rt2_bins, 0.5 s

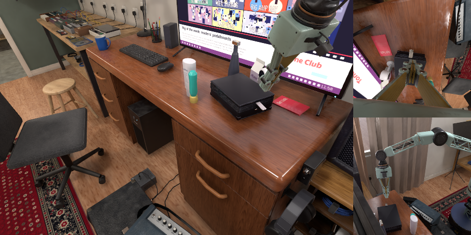R 1066 -264 158, 11 36 -93, -96 29 0, 0. Base. Camera 476 -579 517, 45 65 -61, 78 -62 -9

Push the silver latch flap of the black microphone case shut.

0 128 120 107 128 128 128 255 128 128 128
